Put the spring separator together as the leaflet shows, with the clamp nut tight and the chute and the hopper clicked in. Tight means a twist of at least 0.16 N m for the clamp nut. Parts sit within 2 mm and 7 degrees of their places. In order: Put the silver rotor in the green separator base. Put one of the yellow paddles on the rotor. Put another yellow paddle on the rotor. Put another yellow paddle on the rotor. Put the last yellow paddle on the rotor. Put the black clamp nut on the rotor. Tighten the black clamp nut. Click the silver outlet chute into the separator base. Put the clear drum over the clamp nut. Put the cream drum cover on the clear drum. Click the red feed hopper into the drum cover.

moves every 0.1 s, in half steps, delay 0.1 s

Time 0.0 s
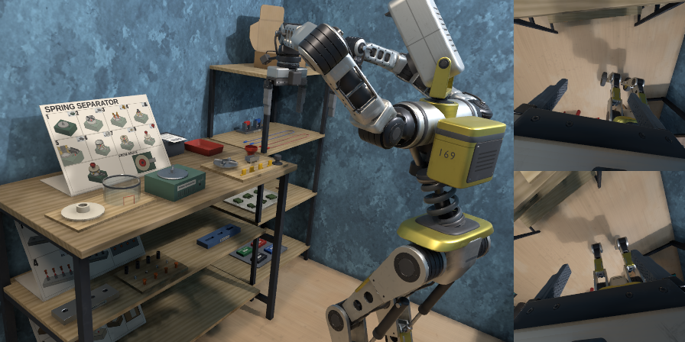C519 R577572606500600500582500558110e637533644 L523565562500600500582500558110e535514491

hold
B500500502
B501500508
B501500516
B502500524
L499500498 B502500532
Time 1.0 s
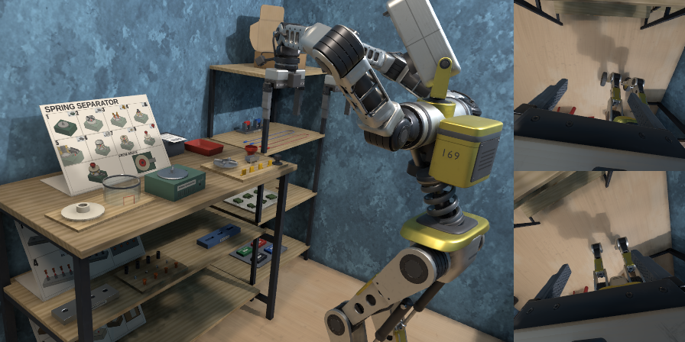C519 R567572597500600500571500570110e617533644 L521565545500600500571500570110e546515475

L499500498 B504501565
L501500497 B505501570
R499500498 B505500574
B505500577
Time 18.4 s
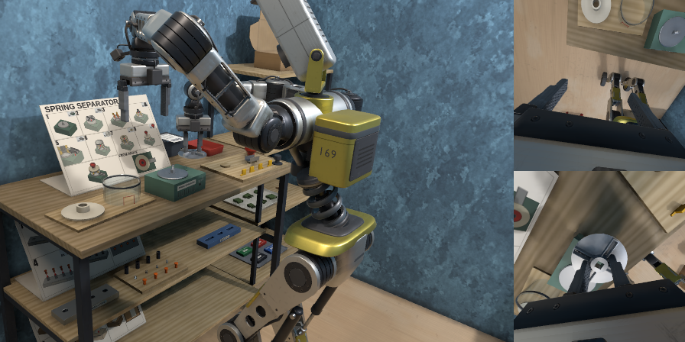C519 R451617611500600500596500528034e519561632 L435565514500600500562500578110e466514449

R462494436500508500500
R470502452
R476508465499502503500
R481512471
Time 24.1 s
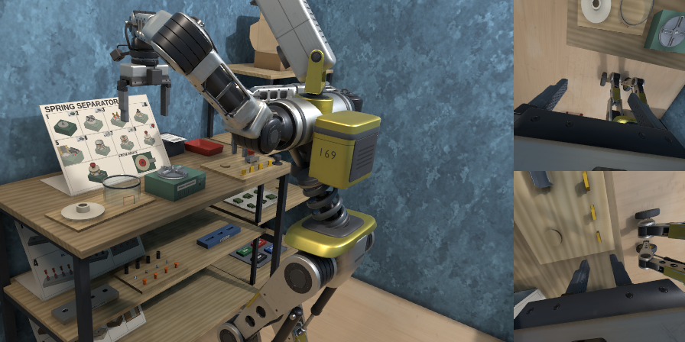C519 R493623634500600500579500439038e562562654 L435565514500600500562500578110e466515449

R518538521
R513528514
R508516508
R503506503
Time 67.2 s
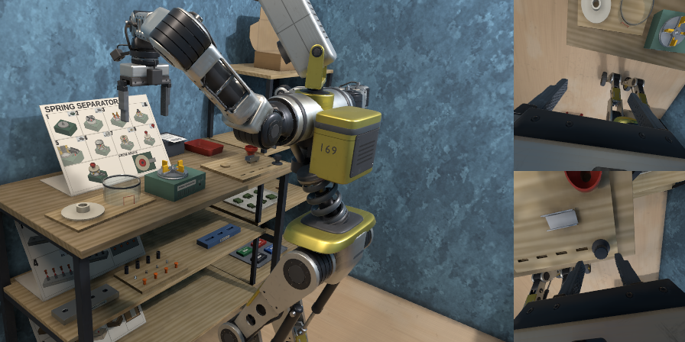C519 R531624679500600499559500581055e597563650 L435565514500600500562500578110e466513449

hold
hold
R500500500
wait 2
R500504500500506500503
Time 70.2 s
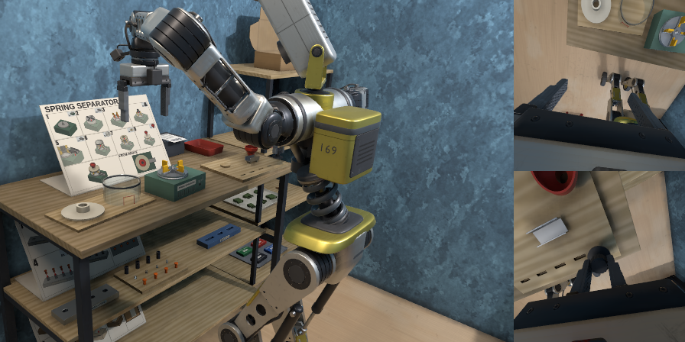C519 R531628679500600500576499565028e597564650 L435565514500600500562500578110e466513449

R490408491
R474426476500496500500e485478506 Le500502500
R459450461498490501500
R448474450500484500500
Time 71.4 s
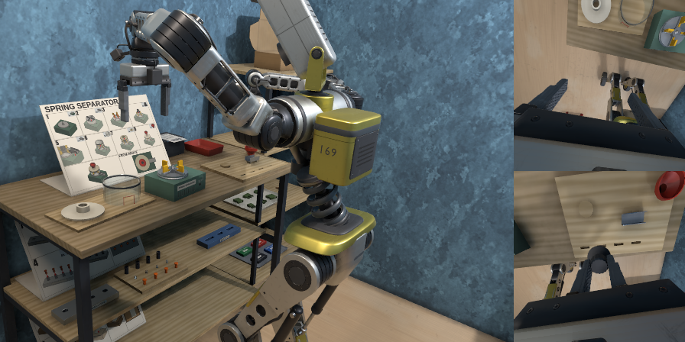C519 R500608648501600500549500587028e573558655 L435565514500600500562500578110e466514449

R428498435499480503500
R428500433499480503500
R425498432500478500500e414490478
R426496434500478500500
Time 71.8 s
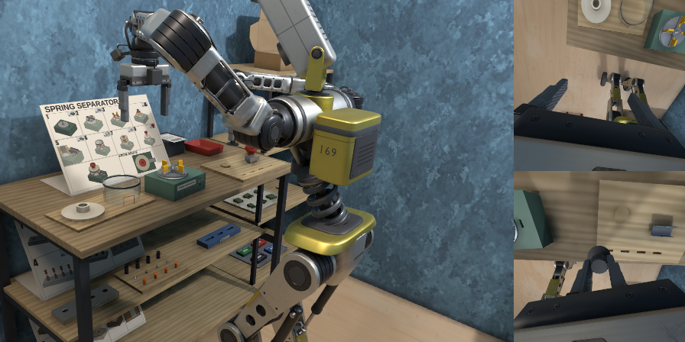C519 R482608631501600500533500595028e551557651 L435565514500600500562500578110e466514449

R428494435500478500500
R430496434500478500500
R429498432501480502500
R429500432499480503500
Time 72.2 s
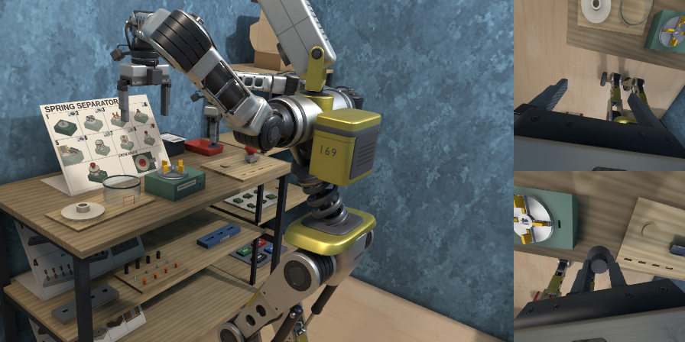C519 R466607617501600500517500599028e533556643 L435565514500600500562500578110e466514449

R428500433498478501500
R428498435500478500500
R433498435501480502500
R444498446501482502500
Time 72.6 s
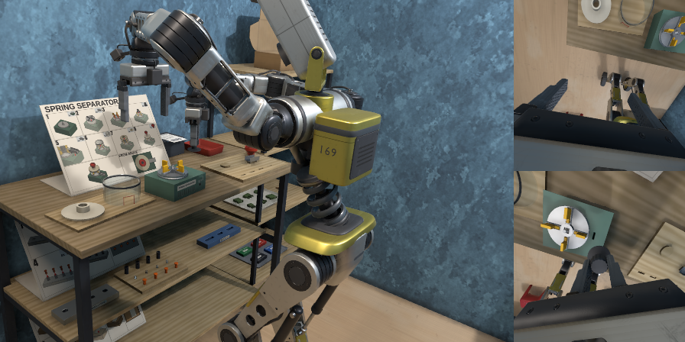C519 R453607604501600500503500600028e521556633 L435565514500600500562500578110e466514449

R454500459501484502500
R464508468
R471518473
R476526475
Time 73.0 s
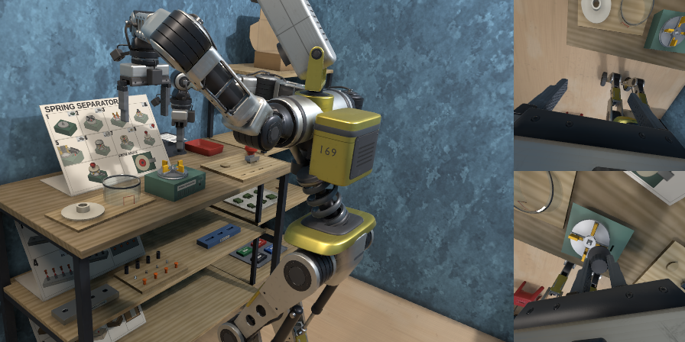C519 R442608595500600500494500600028e510557620 L435565514500600500562500578110e466514449

R480526478
R485520485
R490512491
R496506495
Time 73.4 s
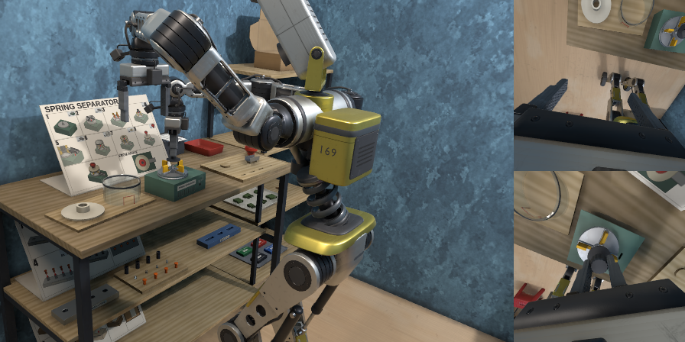C519 R439613591500600500494500600028e507559616 L435565514500600500562500578110e466514449

hold
hold
hold
R500502500
R500504500
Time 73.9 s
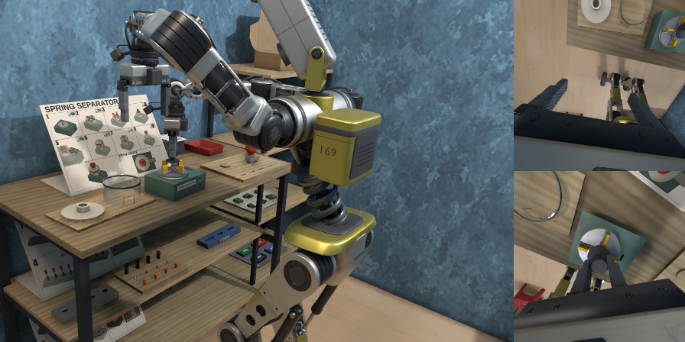C519 R439613591500600500494500600028e507559615 L435565514500600500562500578110e466514449

R503506501
R503508501
R502510499
R502512499
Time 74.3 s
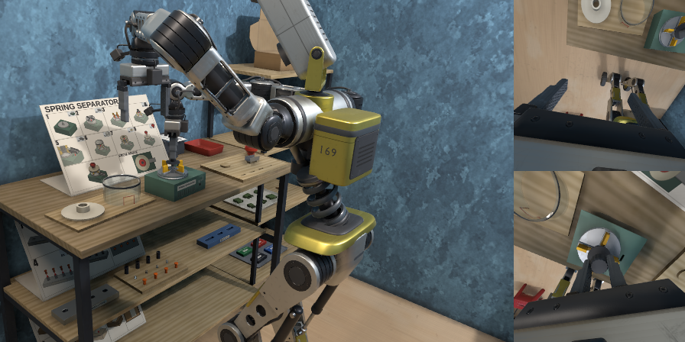C519 R439615591500600500494500600028e507560615 L435565514500600500562500578110e466514449

R500512500
R500510500
R500506500
R500504500
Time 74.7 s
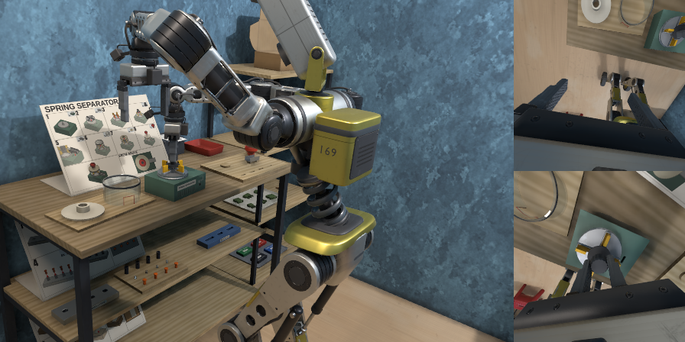C519 R439617591500600500494500600028e507561615 L435565514500600500562500578110e466514449

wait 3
R500500500
R500502500
R500506500
R500506500
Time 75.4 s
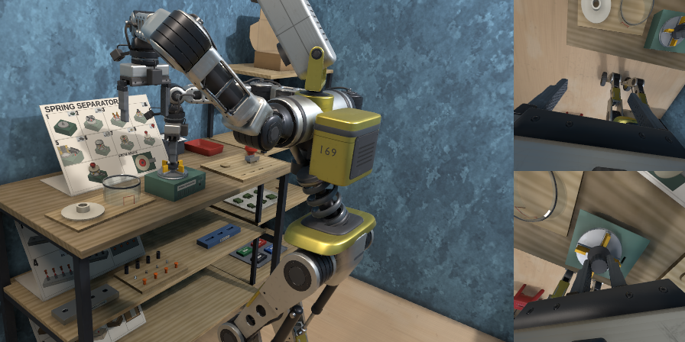C519 R439618591500600500494500600028e507562615 L435565514500600500562500578110e466514449

R500504500
R500506500
hold
hold
R500506500500514500504
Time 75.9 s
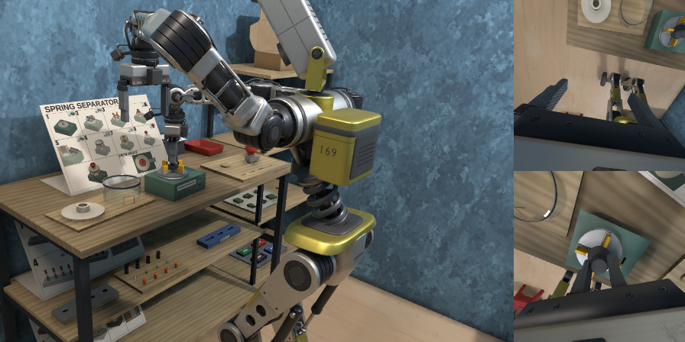C519 R439618591500600500494500600028e507562615 L435565514500600500562500578110e466514449

R502504499500532500500
R501504497500552500500
R501504497500568500500
R501504497500574500500
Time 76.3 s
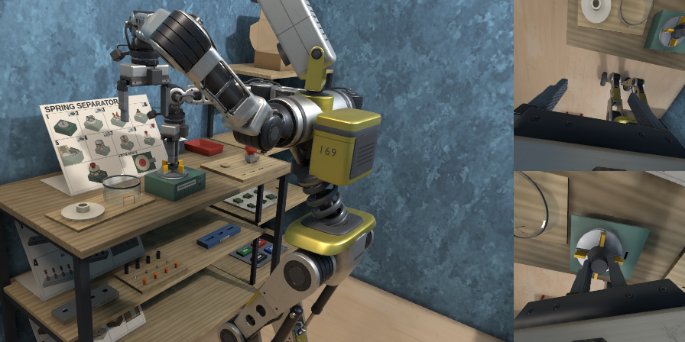C519 R439618591500600500522500597028e507562615 L435565514500600500562500578110e466514449

R501504497500574500500
R501504497500576500500
R501504497500576500500
R501504497500574500500
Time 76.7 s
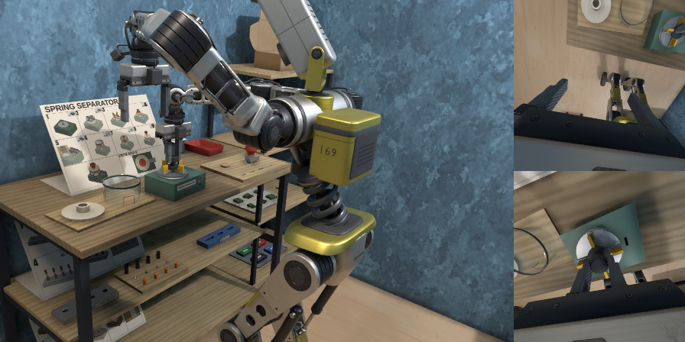C519 R439618591500600500576500566028e507562615 L435565514500600500562500578110e466514449

R501504497500574500500
R501504497498576501500
R501504497498576501500
R499504498499576498500
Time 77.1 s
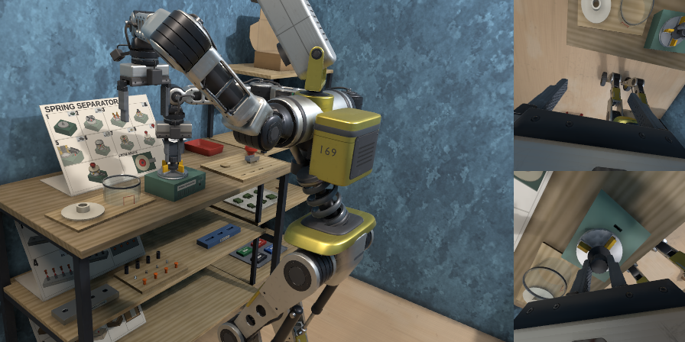C519 R439618591500600500597500523028e507562615 L435565514500600500562500578110e466514449

R499504498499576498500
R499504498498576501500
R499504498498574501500
R499504498500574500500
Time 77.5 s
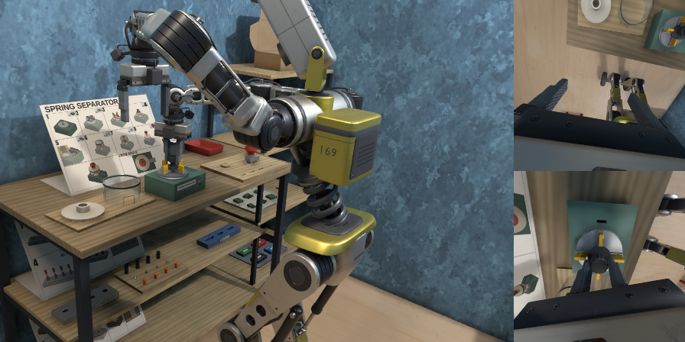C519 R439618591500600500595500467028e507562615 L435565514500600500562500578110e466514449

R499504498500576500500
R499504498500576500500
R499504498500572500500
R499502498500560500500
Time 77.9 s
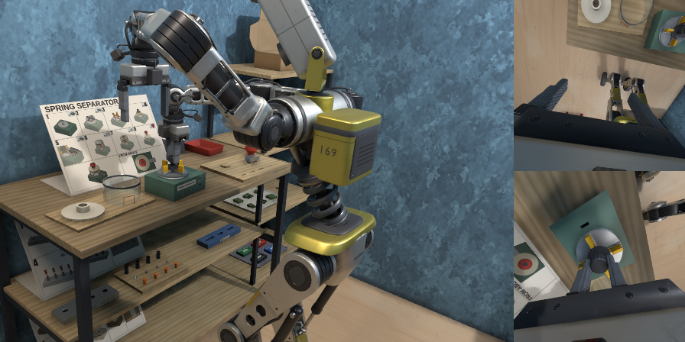C519 R439618591500600500563500423028e507562614 L435565514500600500562500578110e466514449

R499502498500544500500
R499502498500524500500
hold
hold
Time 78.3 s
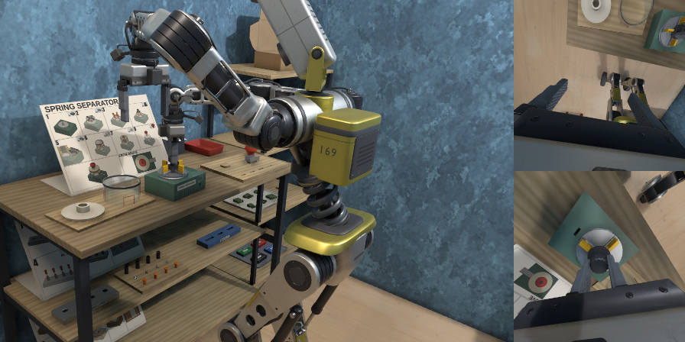C519 R439618591500600500541500409028e507562614 L435565514500600500562500578110e466514449

R499502498500518500500
R499502498500538500500
R499504498500560500500
R500504500500576500500
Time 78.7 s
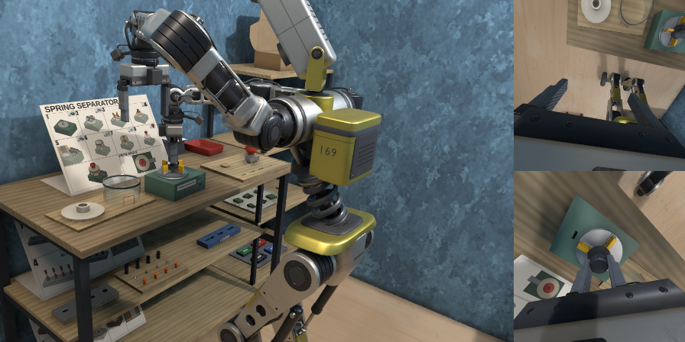C519 R439618591500600500515500401028e507562614 L435565514500600500562500578110e466514449

R500504500500582500500
R500504500500584500500
R500504500500584500500
R500504500500584500500
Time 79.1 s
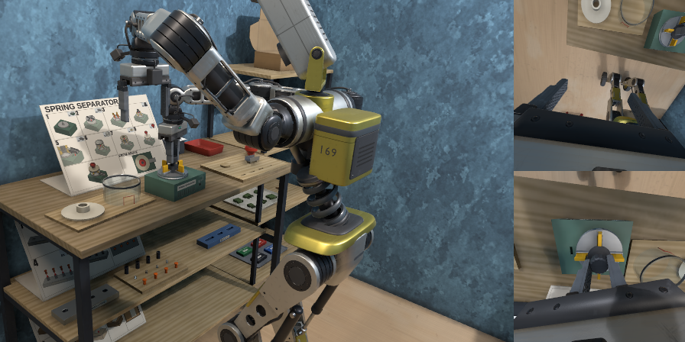C519 R439618591500600500455500411028e507562614 L435565514500600500562500578110e466514449

R500504500500584500500
R500504500500584500500
R500504500500584500500
R500504500500584500500
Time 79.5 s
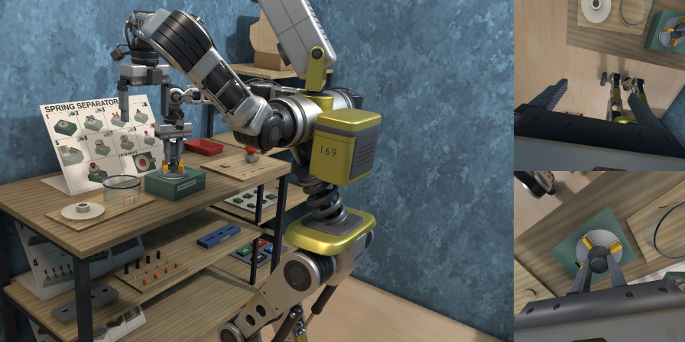C519 R439618591500600500415500447028e507562615 L435565514500600500562500578110e466514449

R502504499500586500500
R502504499500586500500
R502504499500584500500
R502504499500584500500
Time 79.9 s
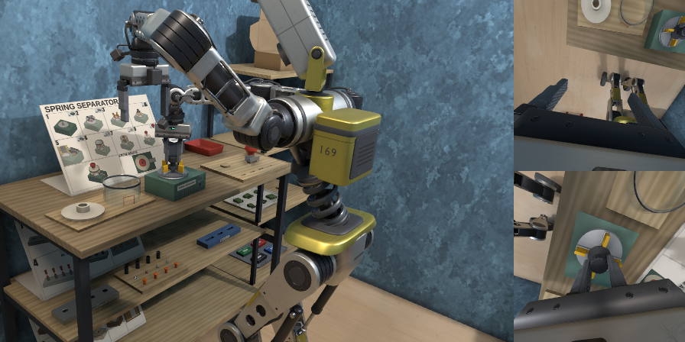C519 R439618591500600500400500507028e507562615 L435565514500600500562500578110e466514449

R502504499500584500500
R501504497500582500500
R501504497500568500500
R501504497500548500500
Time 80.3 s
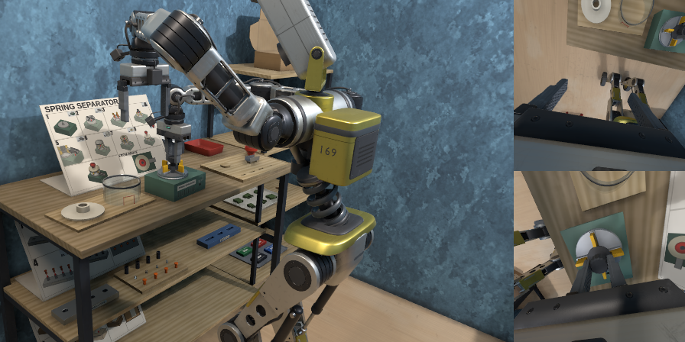C519 R439618591500600500422500563028e507562615 L435565514500600500562500578110e466514449

R501504497500526500500
hold
hold
R502502499500500500515
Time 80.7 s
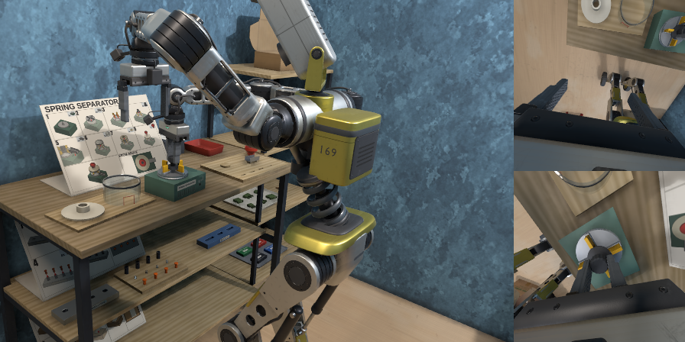C519 R439618591500600500433500575028e507562615 L435565514500600500562500578110e466514449

R501502497500496500510
R499502498500478500500
R499500498500456500500
R500500500500428500500
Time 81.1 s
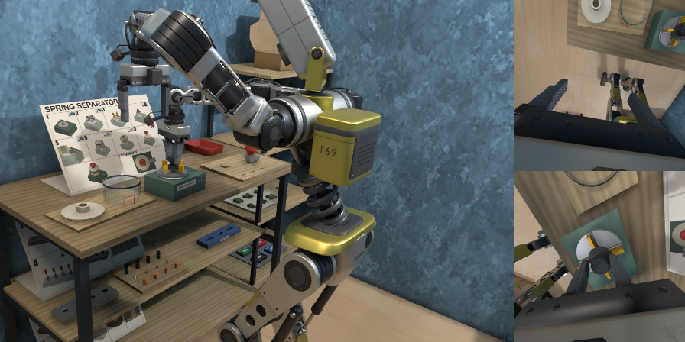C519 R439619591500600500422500562038e507562615 L435565514500600500562500578110e466514449

R500500500500406500500
R498500501500398500500
R498500501500396500500
R500500500500396500500
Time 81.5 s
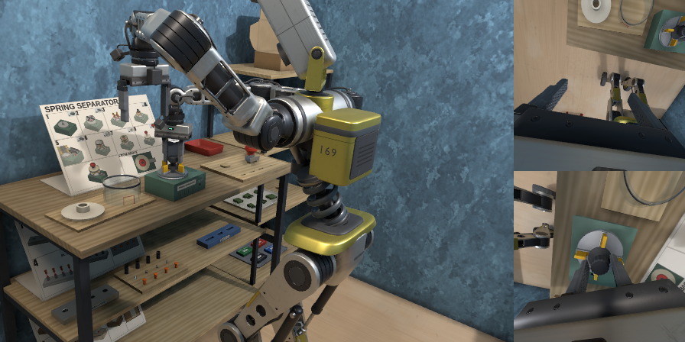C519 R439619591500600500400500494038e507562615 L435565514500600500562500578110e466514449

R500498500500396500500
R500498500500396500500
R500498500501396502500
R500500500501396502500
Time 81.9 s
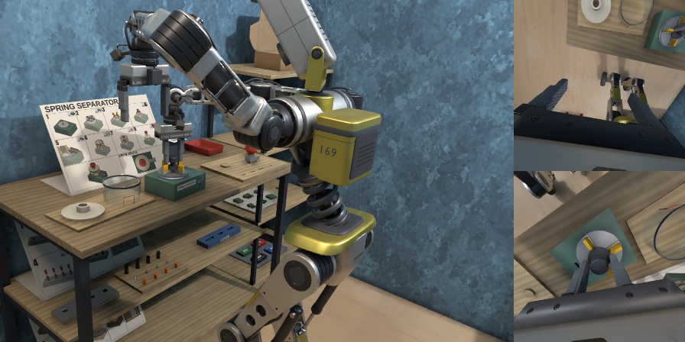C519 R439618591500600500427500432038e507562615 L435565514500600500562500578110e466514449

R499500503500396500500
R498500501500396500500
R500500500500394500500
R500500500500394500500
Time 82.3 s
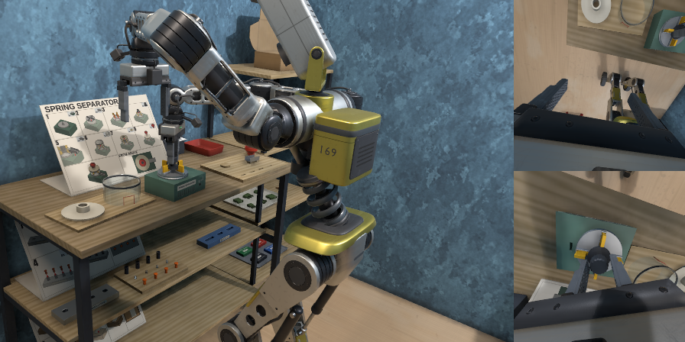C519 R439618591500600500507500400038e507562615 L435565514500600500562500578110e466514449

R500500500500396500500
R499500498500396500500
R500500500500396500500
R500500500500396500500
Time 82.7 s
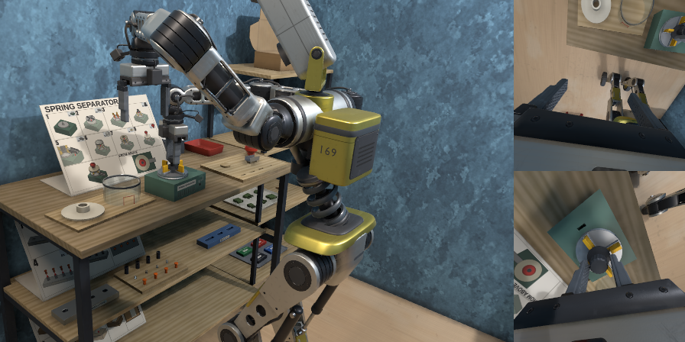C519 R439618591500600500568500427038e507562615 L435565514500600500562500578110e466514449

R500500500500396500500
R500500500500396500500
R500502500500396500500
R500502500500396500500
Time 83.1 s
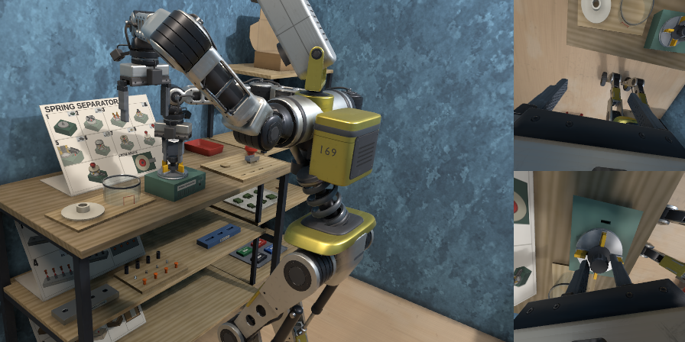C519 R439618591500600500600500496038e507562615 L435565514500600500562500578110e466514449

R501500502500396500500
R501500502500396500500
R500500500500396500500
R502500499500396500500
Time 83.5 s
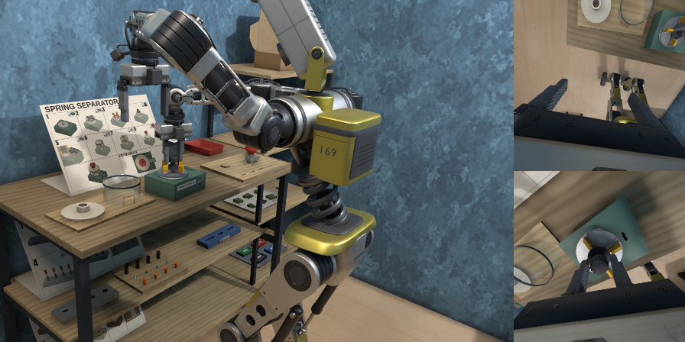C519 R439618591500600500566500575038e507562615 L435565514500600500562500578110e466514449

R500498500500398500500
R500498500500416500500
R499500498500440500500
R500500500500468500500
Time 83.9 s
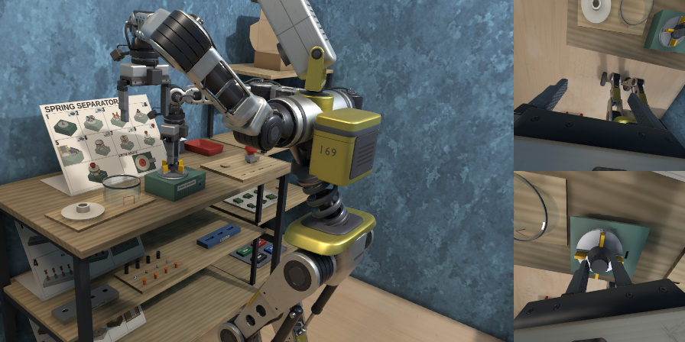C519 R439618591500600500514500599038e507562615 L435565514500600500562500578110e466514449

hold
R500500500
R500500500502500499495
hold
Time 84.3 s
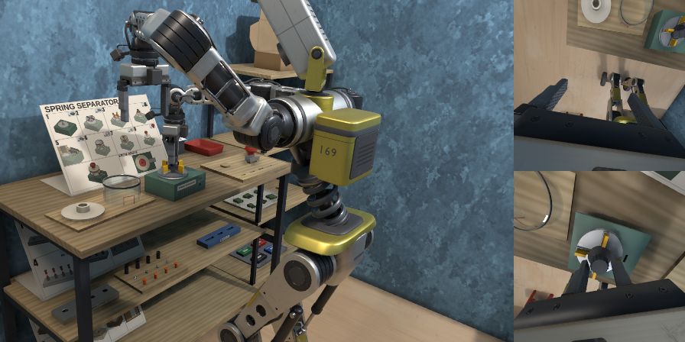C519 R439618591500600500505500600035e507562615 L435565514500600500562500578110e466514449

R500500500500502500495
hold
R499500498500500500495
hold
R499500498500500500495
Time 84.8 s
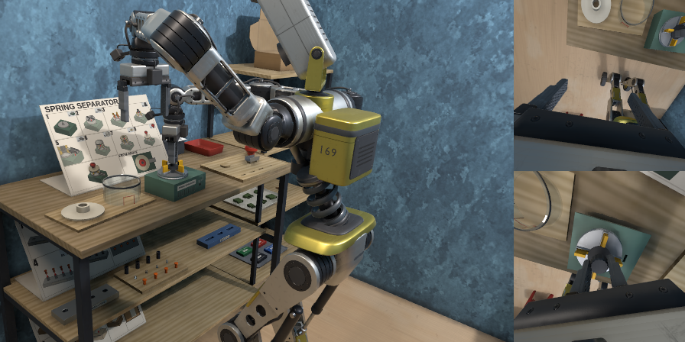C519 R439618591500600500506499600029e507561615 L435565514500600500562500578110e466514449

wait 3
R499500498500520500500
R499500498500544500500
R499502498500568500500
R499502498500588500500
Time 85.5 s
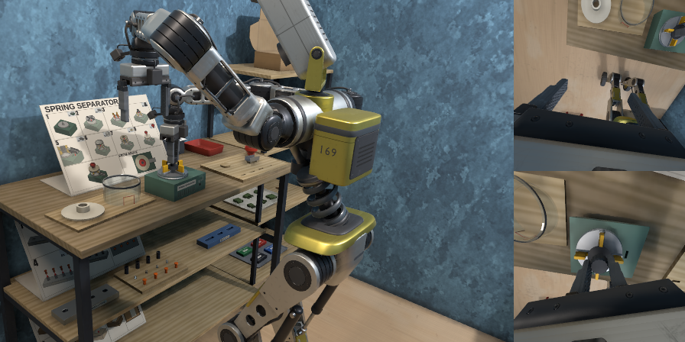C519 R439618591500600500535499594029e507561615 L435565514500600500562500578110e466514449

R499502498500596500500
R499502498500598500500
R499502498500598500500
R499502498500598500500
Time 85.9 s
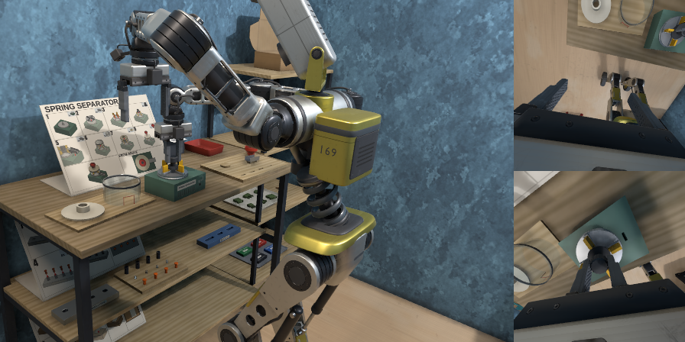C519 R439618591501600500589499546029e507561615 L435565514500600500562500578110e466514449

R500502500500596500500
R500502500500596500500
R500502500500598500500
R499502498500598500500
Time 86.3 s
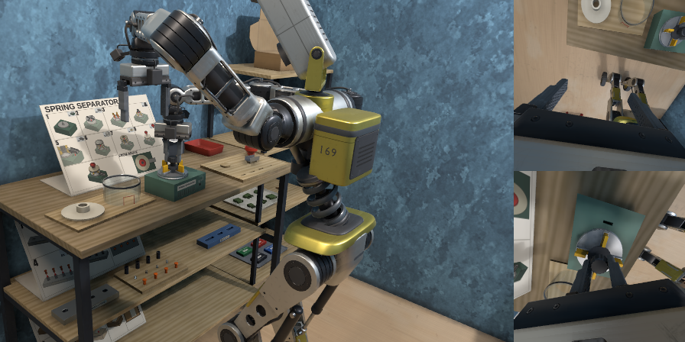C519 R439618591500600500599500485029e507561615 L435565514500600500562500578110e466514449

R499502498500598500500
R499502498500598500500
R500502500500598500500
R500502500500596500500
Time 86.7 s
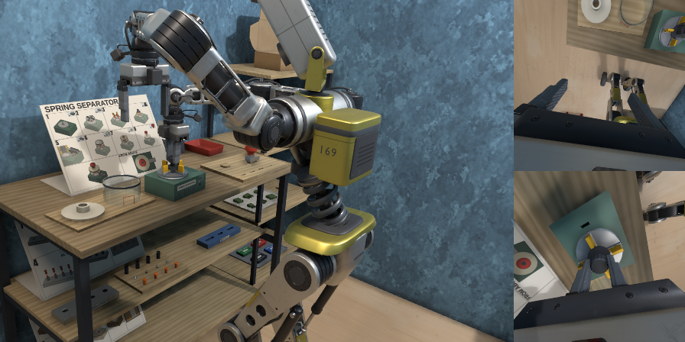C519 R439618591500600500555500417029e507561615 L435565514500600500562500578110e466514449

R499502498500596500500
R499502498500598500500
R501502497500598500500
R501502497500598500500
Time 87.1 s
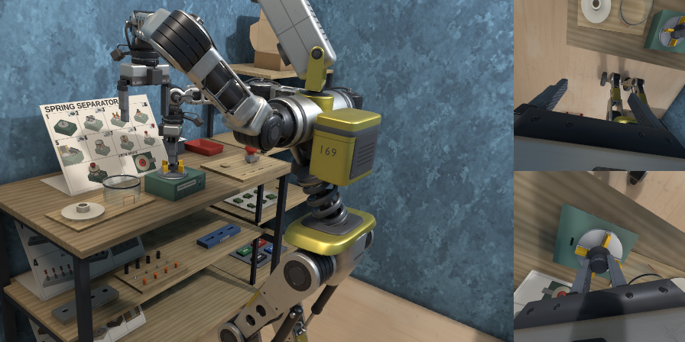C519 R439618591500600500486500401029e507561615 L435565514500600500562500578110e466514449

R501502497500598500500
R501502497500598500500
R501502497500596500500
R501502497500596500500
